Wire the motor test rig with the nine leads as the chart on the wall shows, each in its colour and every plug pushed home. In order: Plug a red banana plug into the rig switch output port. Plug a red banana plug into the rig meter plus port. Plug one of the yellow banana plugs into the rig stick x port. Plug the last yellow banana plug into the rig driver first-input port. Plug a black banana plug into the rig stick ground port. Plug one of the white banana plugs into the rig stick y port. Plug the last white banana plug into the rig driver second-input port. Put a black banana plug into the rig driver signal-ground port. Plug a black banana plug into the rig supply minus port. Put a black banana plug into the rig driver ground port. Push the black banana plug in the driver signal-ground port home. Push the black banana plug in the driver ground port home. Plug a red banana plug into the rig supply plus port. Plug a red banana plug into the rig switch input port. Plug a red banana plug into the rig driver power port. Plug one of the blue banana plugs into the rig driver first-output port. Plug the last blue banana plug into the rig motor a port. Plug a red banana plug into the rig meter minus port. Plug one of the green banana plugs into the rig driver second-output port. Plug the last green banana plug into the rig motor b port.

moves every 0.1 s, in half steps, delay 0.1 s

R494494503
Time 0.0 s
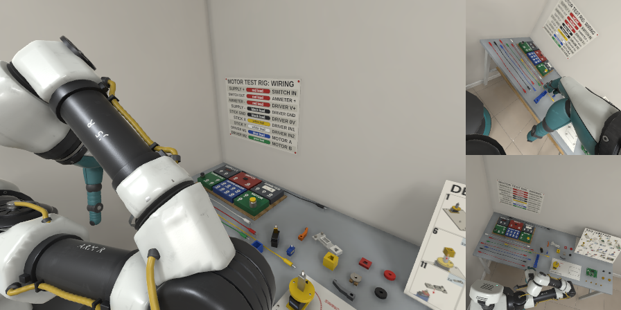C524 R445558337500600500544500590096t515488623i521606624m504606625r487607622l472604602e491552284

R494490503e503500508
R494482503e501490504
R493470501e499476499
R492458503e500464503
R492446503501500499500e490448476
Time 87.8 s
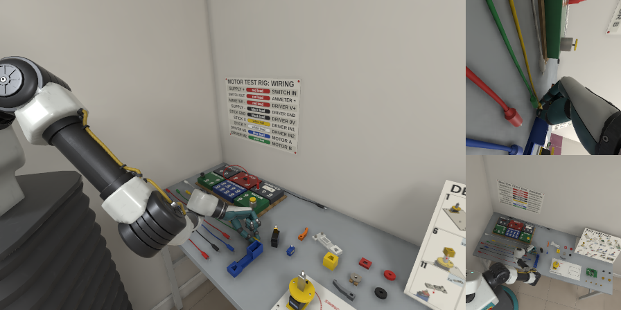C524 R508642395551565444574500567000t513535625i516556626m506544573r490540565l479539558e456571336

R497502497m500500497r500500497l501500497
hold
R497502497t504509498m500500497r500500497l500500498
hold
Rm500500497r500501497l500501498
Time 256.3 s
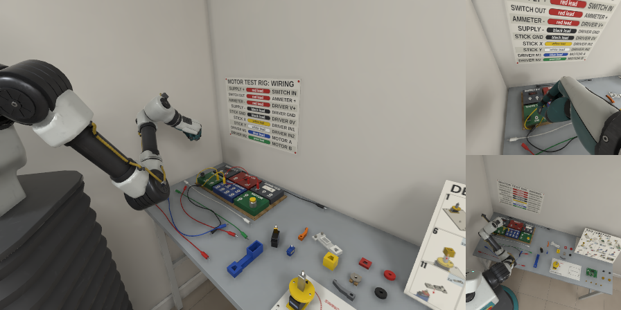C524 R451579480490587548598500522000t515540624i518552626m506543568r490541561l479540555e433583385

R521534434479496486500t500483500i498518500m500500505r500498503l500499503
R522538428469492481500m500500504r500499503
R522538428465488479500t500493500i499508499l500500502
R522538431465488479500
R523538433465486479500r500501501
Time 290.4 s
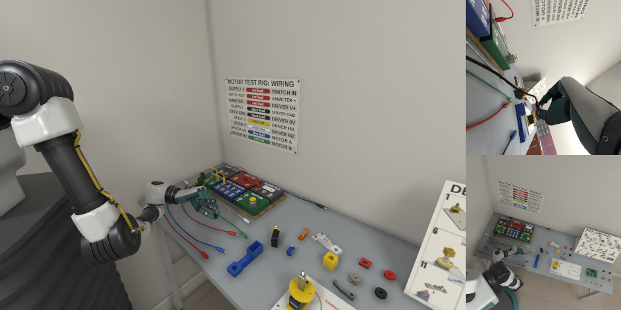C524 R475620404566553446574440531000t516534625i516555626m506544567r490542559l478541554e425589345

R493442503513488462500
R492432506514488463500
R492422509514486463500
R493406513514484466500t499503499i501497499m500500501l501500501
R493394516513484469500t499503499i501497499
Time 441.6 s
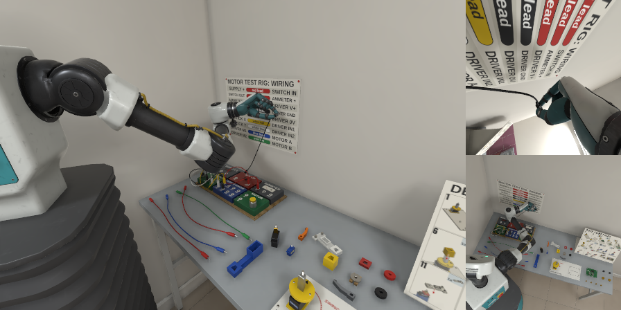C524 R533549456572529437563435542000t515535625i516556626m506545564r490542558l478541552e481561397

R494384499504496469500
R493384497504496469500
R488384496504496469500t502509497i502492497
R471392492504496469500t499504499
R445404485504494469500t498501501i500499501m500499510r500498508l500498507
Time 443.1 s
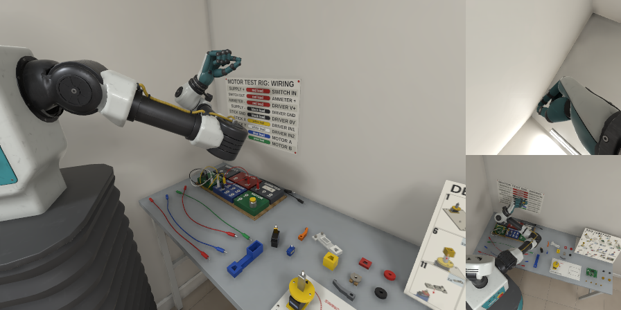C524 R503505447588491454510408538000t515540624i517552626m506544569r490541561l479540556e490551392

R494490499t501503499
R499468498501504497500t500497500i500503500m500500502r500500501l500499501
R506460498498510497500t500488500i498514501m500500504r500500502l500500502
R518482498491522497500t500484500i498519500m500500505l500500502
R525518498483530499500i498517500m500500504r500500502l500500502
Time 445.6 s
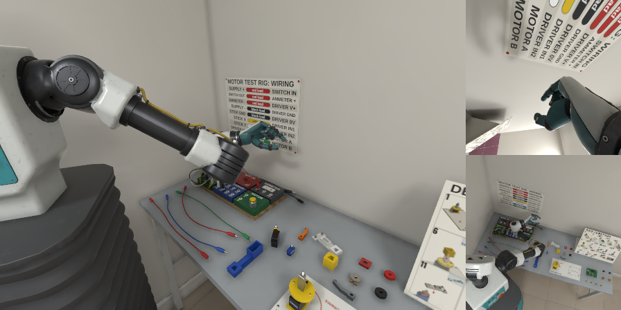C524 R536576436576520438564458564018t515523624i515570626m506544574r490540566l479539560e490558373

R536578489513504539500
R536576489513504539500
R536576489513502539500
R534574490515504538500
R534572490515504538500
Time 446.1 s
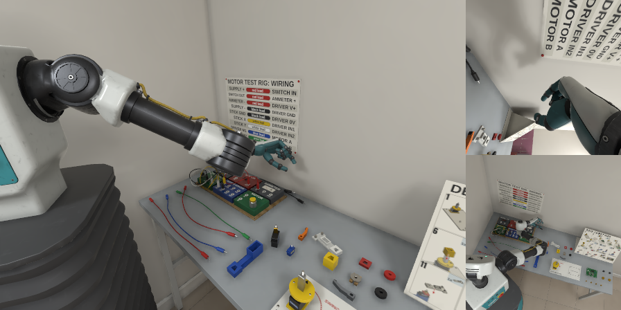C524 R545597433562549439577475558018t515523624i515570626m506544574r490540566l479539560e494552372

R534568490517504537500
R531566489517502537500
R530566490520502537500
R528566491521500536500
R525564491522500531500
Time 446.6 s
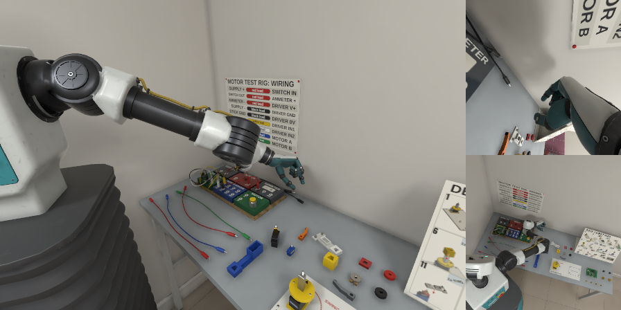C524 R552616431541574446584493553018t515523624i515570626m506544574r490540566l479539560e497545372

R515560493520498523500
R505548492514498515500
R498526497509498506500
hold
hold
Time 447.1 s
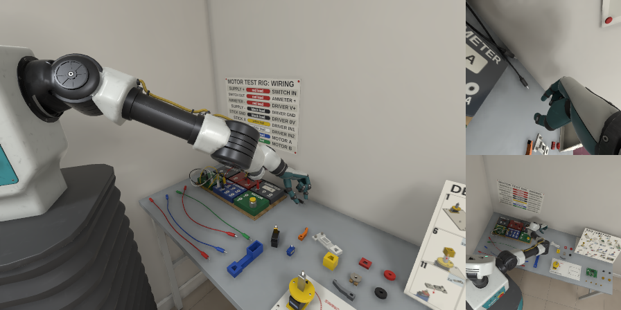C524 R556630430526586457585500553018t515523624i515570626m506544574r490540566l479539560e496547370

R497496499
hold
hold
hold
R497480507494496499500t500492500i500509500
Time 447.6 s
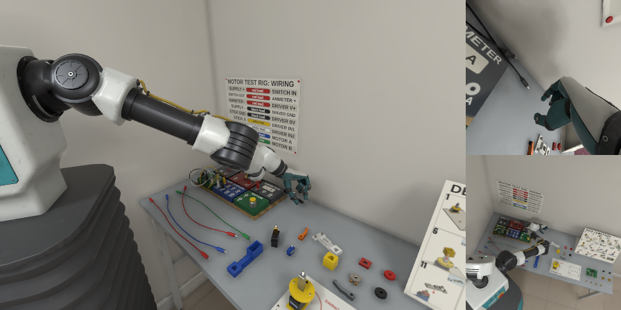C524 R556631430527587458585500553018t515523624i515570626m506544574r490540566l479539560e496548370

R498466516490490499500t500486500i500515500
R499466524487480499500
R499482524487474502500i500506500
R499492520486470504500
R499496517484468505500
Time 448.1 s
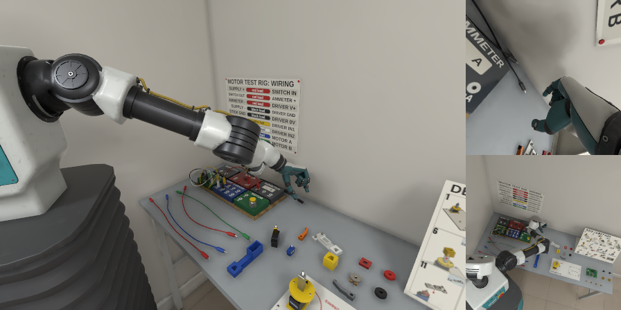C524 R556626434533583455576505564039t515510624i515584626m506544574r490540566l479539560e497545372

R498496516484468505500
R496500517486468504500
R496502519489466505500
R497506521492466505500
R498518518498474504500
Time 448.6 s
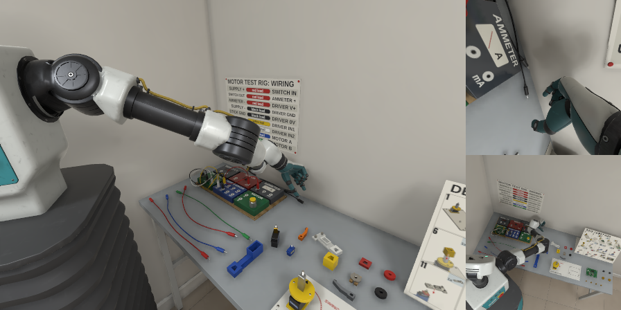C524 R557627438542579455555517582039t515509624i515584626m506544574r490540566l479539560e497545373

R498526511503482505500
R496522505
hold
hold
R497496499
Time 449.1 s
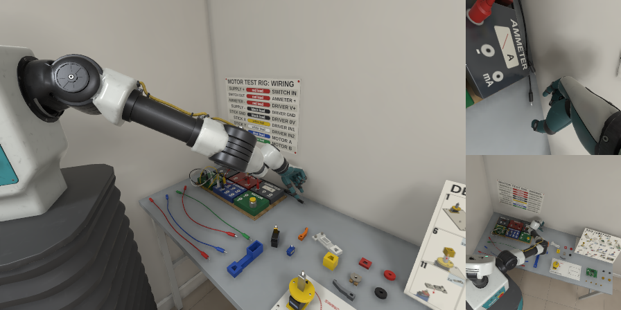C524 R557632441544581461546518587039t515509624i515584626m506544574r490540566l479539560e495550373

hold
hold
hold
R499512498
R497530499500498500500
R494536499
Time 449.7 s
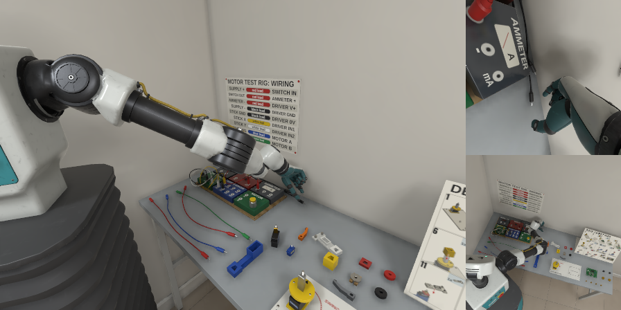C524 R557633441544581461546517587039t515509624i515584626m506544574r490540566l479539560e494551373

R496528501
R497518499
R494512499
R487504492
R482498483
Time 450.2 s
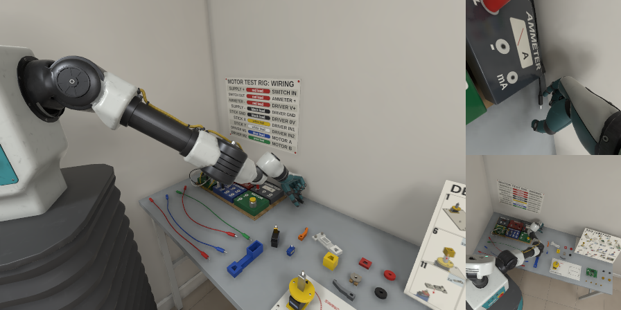C524 R556640441544581461545518588039t515509624i515584626m506544574r490540566l479539560e488559375

R475494476
R471494474
R472496475
R478496481
R486496490
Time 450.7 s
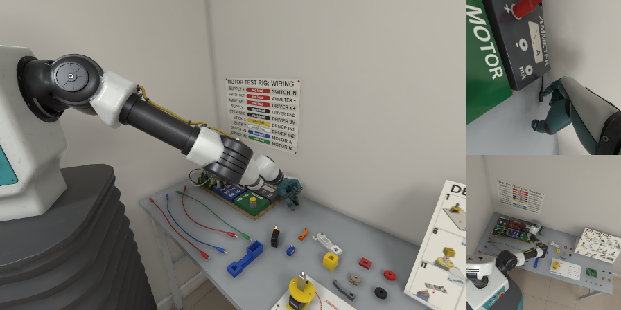C524 R551640435545581461545517588039t515509624i515584626m506544574r490540566l479539560e492555369

hold
hold
R497496499
hold
R497490499t500513500i500490499
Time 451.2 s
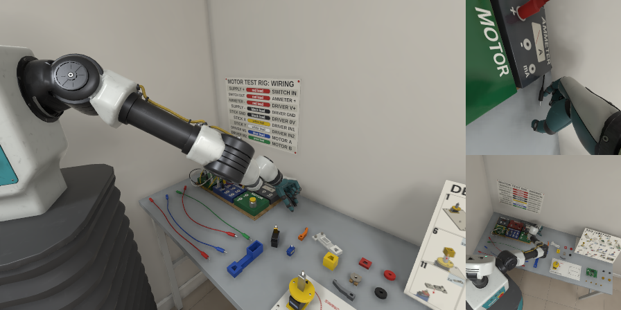C524 R550640435544581461545517588039t515509624i515584626m506544574r490540566l479539560e492554367

R498482501
R499476503502504499500t500512500i500488500
R501472504507514500500t500501500i500497500m500500499
R499478506511524502500t501504499i501493499m500500497r500500497l500500498
R500484507514532503500t500499500i500498500m499500500r499500500l500501500
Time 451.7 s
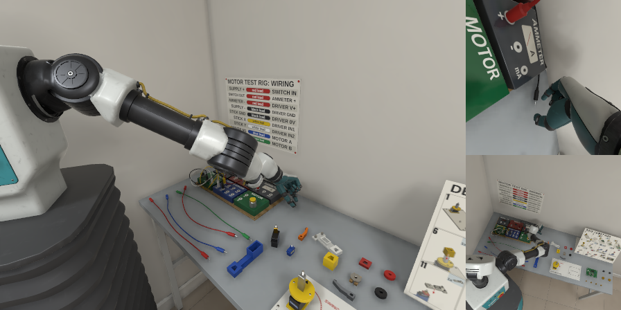C524 R550636435542582461550515585021t515522624i515572625m506544574r490540566l479539560e495550367

R500492512517536504500t500504499i500495499m500500499r500500499l500500499
R502494511517538504500t500501501i500500501m500500502r500500502l500500501
R504494509517538504500t500503500i500497500m500500501r501500500
R503494508517536504500t500498500i500502500r500500501
R503496508517536504500t500499500i500501500
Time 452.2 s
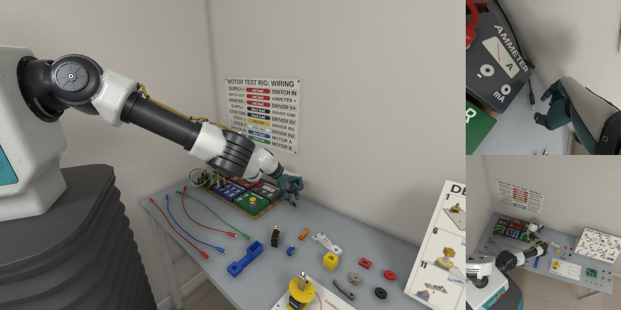C524 R551636437527588462573506568016t515525624i515568625m506543574r490540566l478539559e493553371

R501496509517536504500t500499500
R503494508517538504500
R503494508517538504500
R503494508517538504500
R501496509517536504500
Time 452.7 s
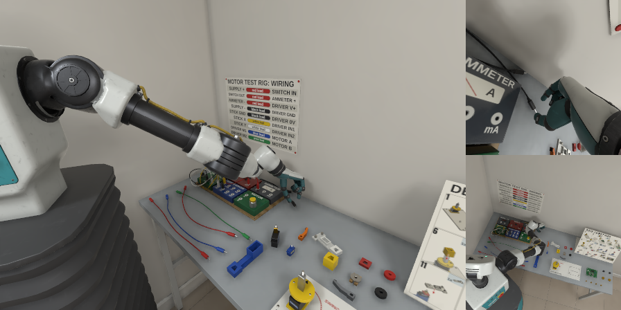C524 R552636440513594469590501543018t515524624i515570625m506543574r490540566l478539559e491556375

R500494507514528503500
R499494503507516500500
hold
hold
hold
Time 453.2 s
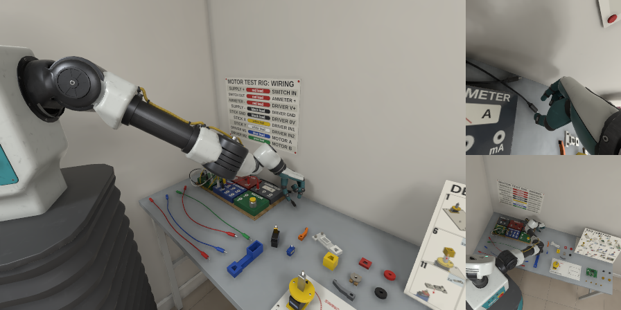C524 R552636441507596475596500527018t515524624i515570625m506543574r490540566l478539559e489558379

R497496499
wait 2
R497498499500504500500t500505500i500495500
R496502498500508500500
R496512498500510500500i500495500
R496524498500510500500t500504500i500495500
R497528499i500495500
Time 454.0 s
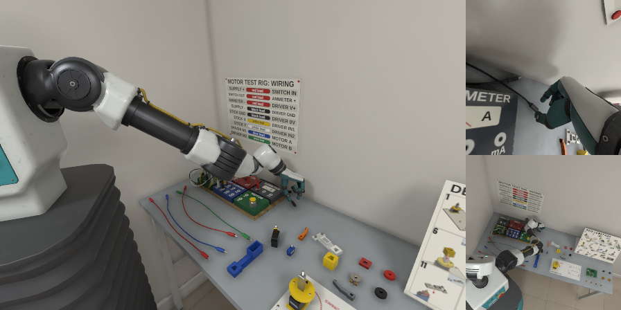C524 R552637441506596474597500523011t515528624i516565626m506543574r490540566l478539559e487560380

R494524499t500503500i500495500
R496514498t500504500i500495500
R496510498i501495500
Rt500504500i501494500
Rt500504500i501494500
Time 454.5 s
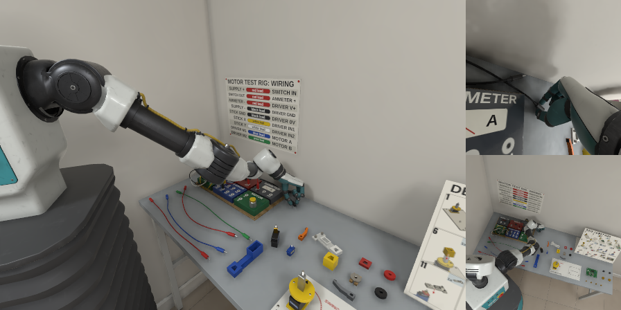C524 R553642441506596475598499521003t515533624i516558626m506543574r490540566l478539559e483564385

R493506497t500504500i501493499
R493502497t500503499i501494498
Rt501507497i502491496m500500497r500500497l501500498
hold
Rt501508498i502489497m500500497r500500497l501500497
